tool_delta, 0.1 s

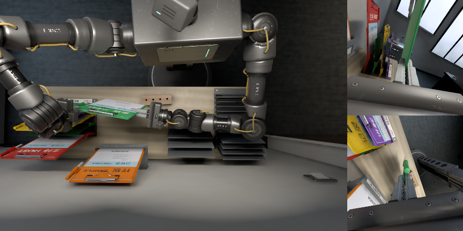R -393 877 55, 5 96 26, 15 -26 95, 4. L -190 989 53, -99 -1 16, 15 -26 95, 3. Base. Camera 2106, -1 100 4, 100 1 0

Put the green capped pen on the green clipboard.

R500500499501500501514 L501501500499501500497 B500500500
